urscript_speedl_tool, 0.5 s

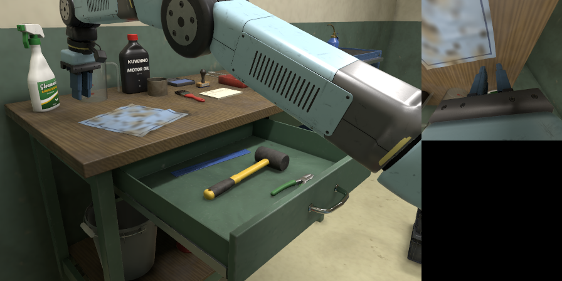R -366 216 886, -17 98 9, -47 0 -88, 22. Camera 457, 0 37 93, 100 -1 0

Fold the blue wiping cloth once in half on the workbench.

speedl(in_tool([0.003, -0.007, 0.124, 0.01, 0.07, 0.00]), a=5)
rq_move(195)
